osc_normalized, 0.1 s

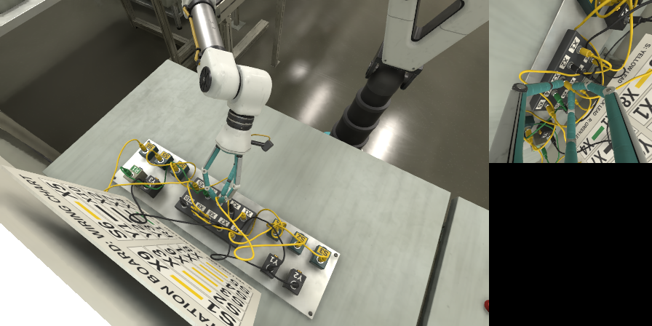R 618 -304 85, 62 1 -79, 78 -6 62, 16, tips 0 -22 199, 8 5 200, -8 7 200. Base. Camera 771 -139 688, -40 -22 -89, -46 89 -2

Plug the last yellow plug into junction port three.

[-0.003, 0.001, -0.004, 0.000, 0.000, 0.000, 1.00, 0.000, 0.000, 0.000, 0.000, 0.000, 0.000, 0.000, 0.000, 0.000, 0.000, 0.000, 0.000]
